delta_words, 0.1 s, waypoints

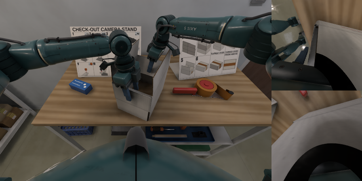R 84 358 491, -15 99 8, -46 0 -89, 56. L -14 358 310, 16 98 -7, 46 -1 89, 56. Base. Head 0 48. Camera 1357, 0 74 67, 100 0 0

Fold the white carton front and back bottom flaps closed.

R near 1 tipaway 0 close 1 L right 1 tipaway 0 close 1 B500500500 E501498
